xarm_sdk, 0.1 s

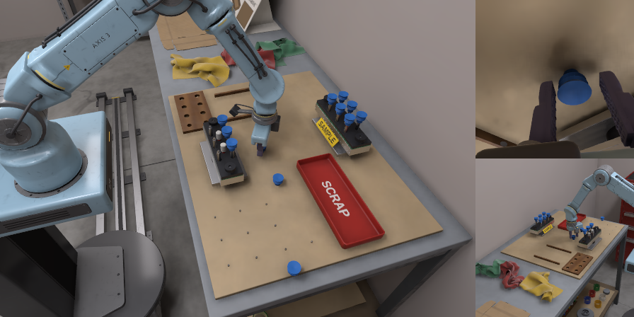R 614 14 38, 0 0 -100, -50 -87 0, 40. Base. Camera 368 -617 683, 18 66 -73, 96 -27 -2
arm.set_servo_cartesian([613.7, 14.2, 37.7, 179.9, 0.1, -29.8])
arm.set_gripper_position(467)
base.move(0.0, 0.0, 0.0)

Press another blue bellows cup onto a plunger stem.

arm.set_servo_cartesian([613.3, 12.3, 33.5, 179.9, 0.1, -29.7])
base.move(0.0, -0.2, 0.0)
